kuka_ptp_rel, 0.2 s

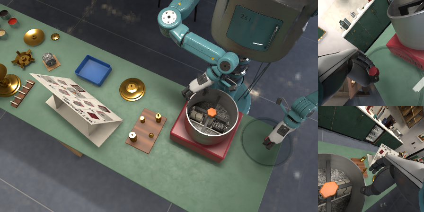R joints 79 17 -89 99 47 -113 125, 469 -96 320, 0 0 -100, 66 -75 0, 58, tips 15 10 125, 21 83 126, 4 83 125. L joints 21 46 -32 107 32 -62 28, 469 271 208, 0 0 -100, -98 18 0, 23, tips 16 -26 124, 22 -66 126, 5 -63 125. Torso joints 438. Base. Camera 986 9 1360, -35 -20 -92, -46 89 -2

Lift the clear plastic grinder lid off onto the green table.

R: PTP_REL {A1 2.80, A2 -5.97, A3 -4.33, A4 -6.75, A5 4.71, A6 1.92, A7 5.23}
R: GRIP(58.3)
L: PTP_REL {A1 -2.12, A2 -3.07, A3 -1.70, A4 -6.81, A5 -3.40, A6 6.52, A7 -0.94}
L: GRIP(8.5)
